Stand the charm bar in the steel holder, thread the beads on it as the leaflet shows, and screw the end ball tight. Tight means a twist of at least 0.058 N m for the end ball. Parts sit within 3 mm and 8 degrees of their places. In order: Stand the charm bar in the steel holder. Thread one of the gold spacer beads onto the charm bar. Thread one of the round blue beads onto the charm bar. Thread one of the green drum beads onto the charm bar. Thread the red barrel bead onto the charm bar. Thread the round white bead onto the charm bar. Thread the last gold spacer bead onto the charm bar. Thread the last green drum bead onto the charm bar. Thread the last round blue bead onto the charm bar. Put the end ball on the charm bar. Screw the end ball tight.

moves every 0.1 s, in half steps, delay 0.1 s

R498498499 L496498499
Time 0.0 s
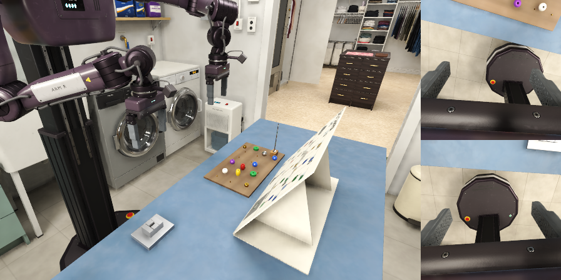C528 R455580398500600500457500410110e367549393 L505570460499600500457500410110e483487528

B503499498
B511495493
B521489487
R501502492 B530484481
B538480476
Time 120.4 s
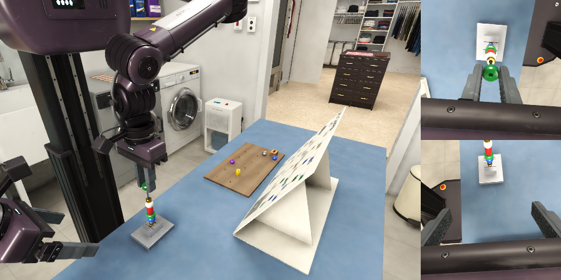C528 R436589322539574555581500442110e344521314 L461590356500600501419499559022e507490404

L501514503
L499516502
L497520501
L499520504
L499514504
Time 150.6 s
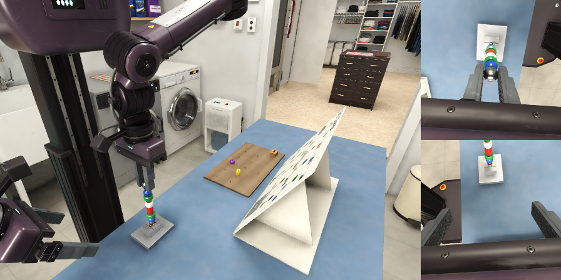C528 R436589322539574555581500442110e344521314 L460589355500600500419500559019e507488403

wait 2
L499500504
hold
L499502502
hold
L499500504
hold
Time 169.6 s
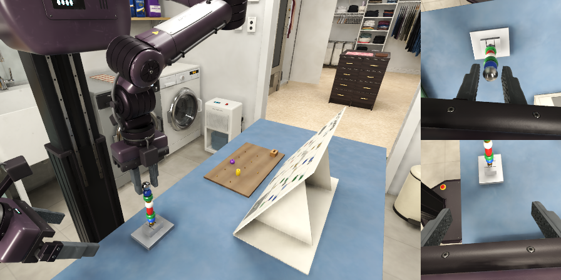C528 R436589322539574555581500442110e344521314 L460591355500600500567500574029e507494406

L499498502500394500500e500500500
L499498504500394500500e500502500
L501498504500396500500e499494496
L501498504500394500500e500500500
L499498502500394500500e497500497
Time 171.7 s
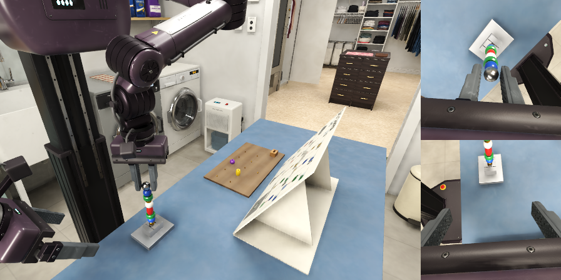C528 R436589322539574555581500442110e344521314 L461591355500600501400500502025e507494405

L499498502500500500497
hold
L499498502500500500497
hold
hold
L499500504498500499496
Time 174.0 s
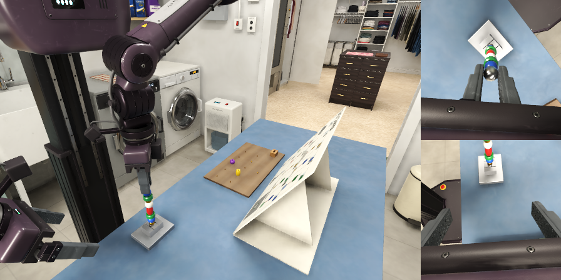C528 R436589322539574555581500442110e344521314 L460591355500600500497500600019e505481399

L499498502500598500500
Re505502497 L499498502500598500500e491484491
L499498504498598499500e500504500
L501498504497598501500e500500500
L501498503499598502500e498502499
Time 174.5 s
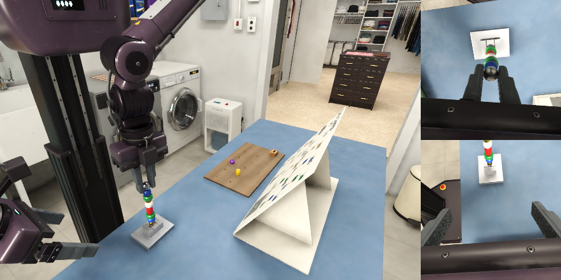C528 R436589322539574555581500442110e344521314 L460591356501600500579500561019e502474396

Re505500497 L500498500500598500500e497500497
Re503502499 L499500502500598500500e497500497
L499498502500600500500e499500497
L499498504500596500500e499502497
L499498504498578499500e502508501
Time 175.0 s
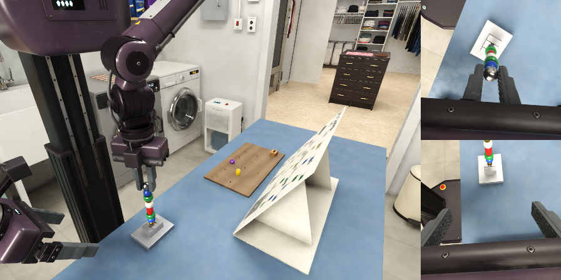C528 R436590322539574555581500442110e344521314 L460591355500600500596500473019e502474395

L499498504497556501500
L499498504499530502500
L499498502
hold
hold
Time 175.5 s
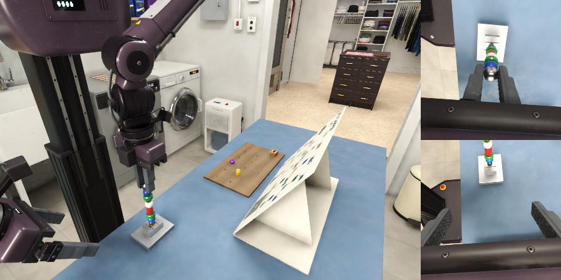C528 R436589322539574555581500442110e344521314 L460591356499600500581500441019e502474396

L499498502500520500500
L499498502500544500500e499506497
L499498502500570500500e501506498
L501498504498588499500e500504500
L501498504498596499500e499498497
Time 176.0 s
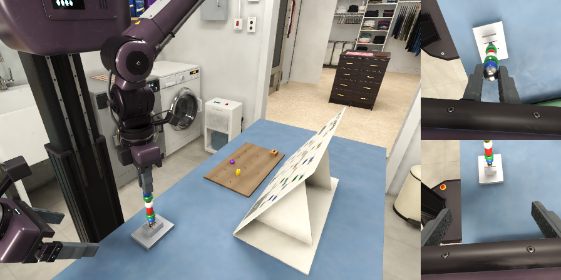C528 R436589322539574555581500442110e344521314 L460591355499600500552500414019e502474395

L499498504500596500500e499500497
L499498502500596500500
L499498502500594500500
L499498502500578500500
L499498504500556500500
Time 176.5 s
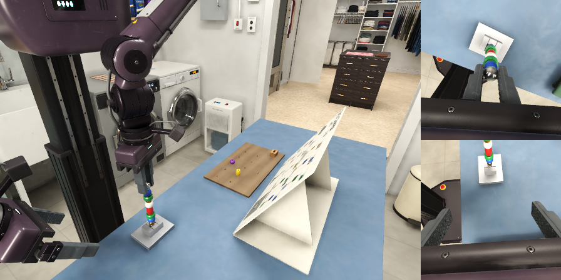C528 R436589322539574555581500442110e344521314 L460591355499600500466500406019e500471394

L501498504500530500500
hold
hold
hold
L499498504500500500515
L499498504500500500511
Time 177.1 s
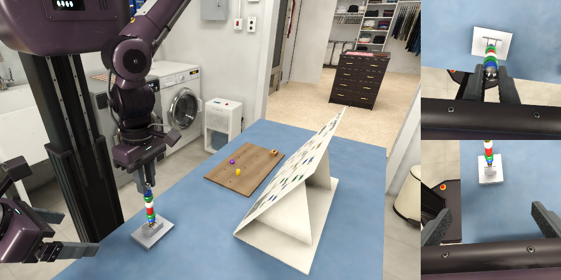C528 R436589322539574555581500442110e344521314 L461591356499600500449500414019e498468392

hold
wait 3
L499500502
hold
hold
hold
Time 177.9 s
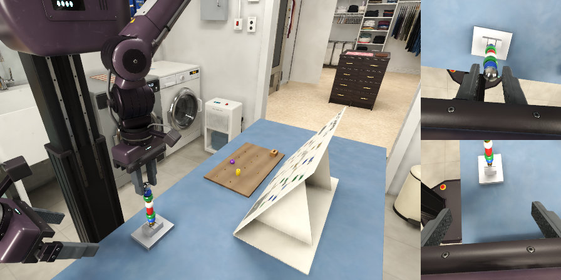C528 R436589322539574555581500442110e344521314 L460591355499600501449500414030e498468392

L499498504500478500500
L499498502500452500500
L501498503500424500500
L501500503500404500500
L501498503498396499500
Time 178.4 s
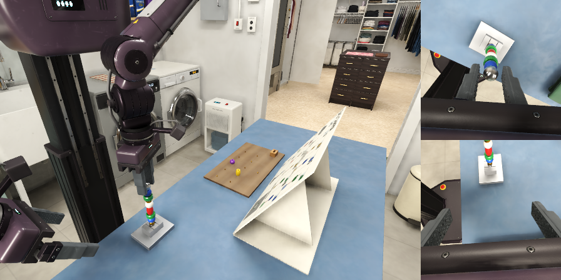C528 R436589322539574555581500442110e344521314 L460591356499600501490500401030e501471394

L499498504500396500500
L499498504500394500500
L499500502501394498500
L499500502500394500500
L499500502500394500500
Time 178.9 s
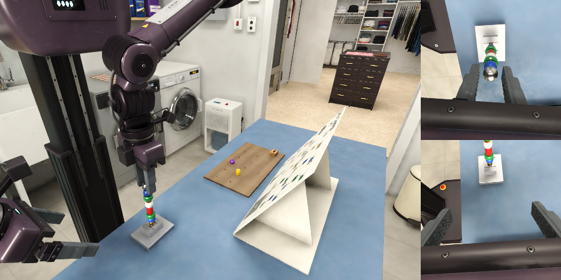C528 R436589322539574555581500442110e344521314 L460591355499600500578500438030e505482400

L499498502500394500500
L499498504501396498500
L499500504501396498500
L499500504500394500500
L499500502498394499500e500510506
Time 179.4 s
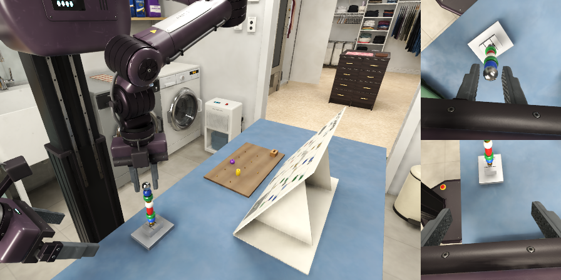C528 R436589322539574555581500442110e344521314 L460591355500600500594500533030e507492404

L499500502501394498500e498502499
L499498502500394500500e497500497
L499498504500394500500e499498497
L499498502500394500500e499494496
L499498504500394500500e498504499
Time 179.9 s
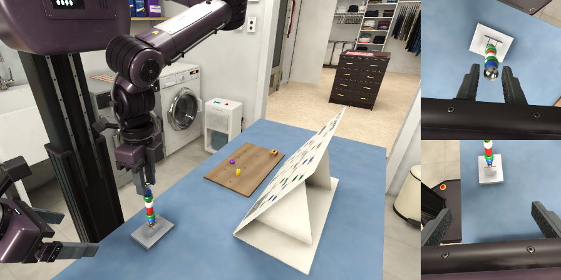C528 R436589322539574555581500442110e344521314 L460591355500600500523500597030e507494406

L499498504500394500500e498502499
L499500504500394500500e498504499
L501500504500394500500e499500497
L501498504500394500500e497496495
L499498502500396500500e497500497
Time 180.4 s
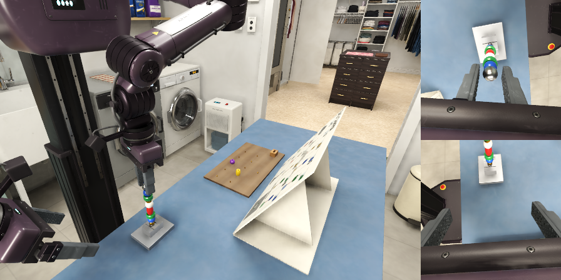C528 R436589322539574555581500442110e344521314 L461591356500600500430500571030e507494406

L499500502500398500500e498502499
L499500504500416500500e499498497
L499498504500440500500
L499498504500468500500
hold
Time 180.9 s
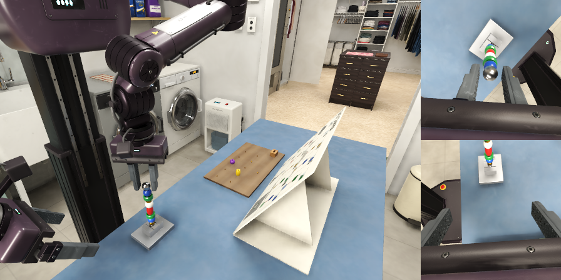C528 R436589322539574555581500442110e344521314 L460591356500600501400500503030e507494406

hold
L501500503500500500497
hold
hold
L499498502500500500496
hold
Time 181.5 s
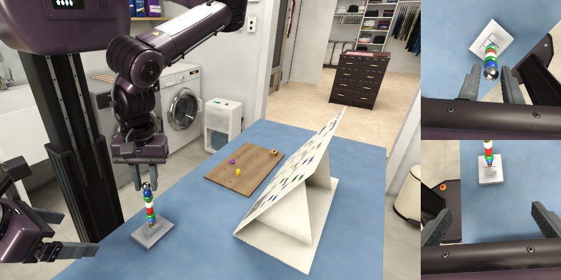C528 R436589322539574555581500442110e344521314 L461591356500600501400500501027e507495406

L499498504500500500497
hold
L499500504500500500497
L499500502
L499498502500502500497
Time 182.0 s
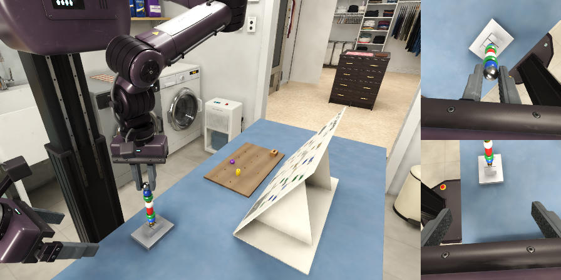C528 R436589322539574555581500442110e344521314 L460591356500600501400500501020e507495406

hold
hold
L499498504498500499496
L499498504498500499509
hold
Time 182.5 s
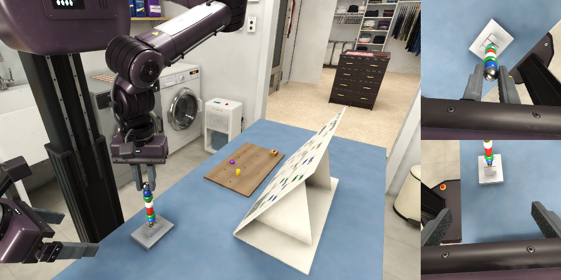C528 R436589322539574555581500442110e344521314 L460591356500600501400500502019e507495406

hold
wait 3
L499498502500516500500
L499498502500536500500
L499498502500556500500e499478489
L499498502500572500500
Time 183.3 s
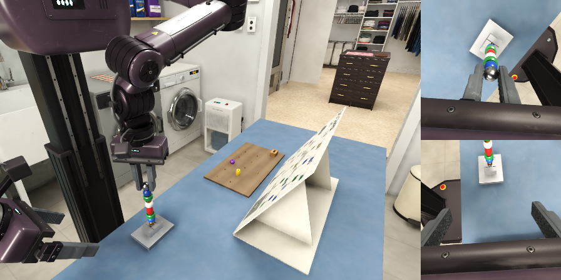C528 R436589322539574555581500442110e344521314 L460591355500600501401500515019e507494405

L499498502500580500500
L499498504500580500500
L499498504500580500500e496470486
L501498504500576500500
L501498503500562500500
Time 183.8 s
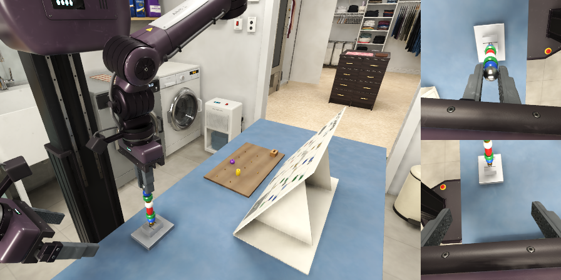C528 R436589322539574555581500442110e344521314 L460591355500600501436500577019e506487402

L499498502499546502500
L499498504499524502500
hold
hold
hold
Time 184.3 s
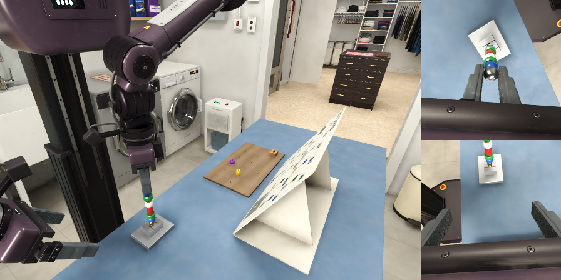C528 R436589322539574555581500442110e344521314 L460591355500600501467499594019e506484401

L499498502498518499500
L499498502498538499500e493484489
L501498503500556500500
L499498502500572500500
L499498504500578500500
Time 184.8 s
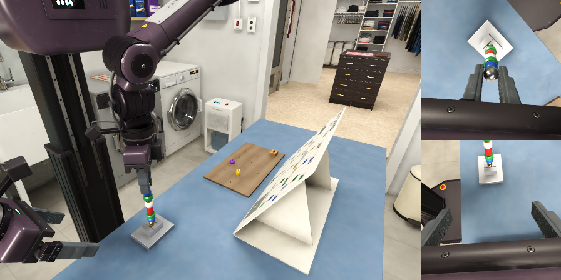C528 R436589322539574555581500442110e344521314 L460591355500600500500500600019e505481399

L499498504500580500500e485466482
L499498504498580499500
Re505502497 L499498502498578499500e496490494
L499498502500562500500
L501498503500544500500
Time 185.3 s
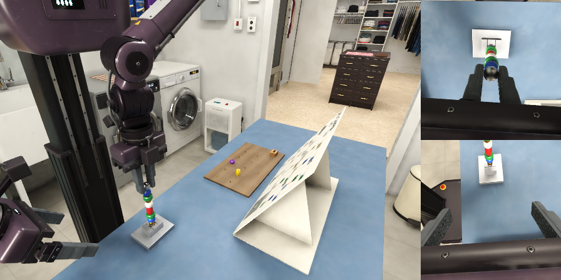C528 R436589322539574555581500442110e344521314 L460591355501600500567500574019e502474396

L501498503500524500500
L499498504
hold
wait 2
Re505502497 L499498504500518500500e506514506
L499498502500540500500
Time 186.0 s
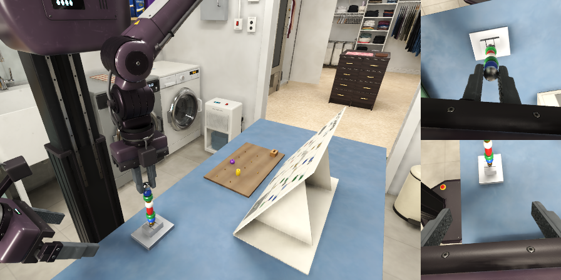C528 R436589322539574555581500442110e344521314 L460591355500600500577500563019e501473395

Re502502501 L499498502500560500500e500500500
Re504502499 L499498502498576499500e500500500
L499498502497584501500e500498500
L501498503499586502500e501496498
L501498503500586500500e502506501
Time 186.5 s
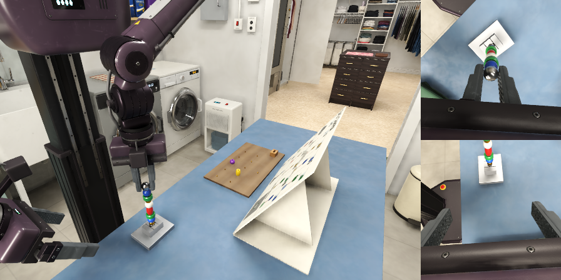C528 R436589322539574555581500442110e344521314 L460591355500600499600500509019e502474395

L501498504500584500500
Re505504497 L499500504500568500500e497498497
Re506502500 L499498502500548500500e503510503
Re506494496 L499498504500526500500
hold
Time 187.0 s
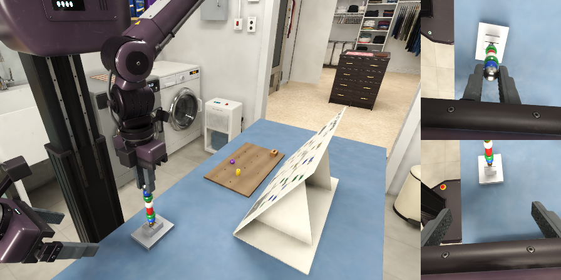C528 R436589322539574555581500442110e344522314 L460591355500600500583500444019e502474396

hold
hold
L499498502500538500500e496494494
Re503502499 L501498503500578500500e499496497
L499498504498590499500e502502501
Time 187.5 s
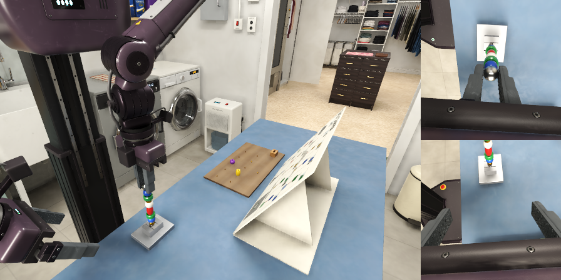C528 R436589322539574555581500442110e344521314 L460591355499600500574500432019e502474395

Re505504497 L499498504500584500500e500502500
L499498502500552500500
L499498502500518500500
hold
hold
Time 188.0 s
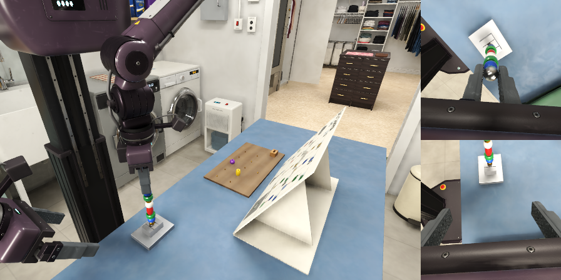C528 R436589322539574555581500442110e344521314 L460591355500600500525500403019e502474395

Re504502499 L499498502500530500500e503504503
L499498502499558502500e502504501
L499500502499568502500
L501500504500568500500
L499498504500568500500
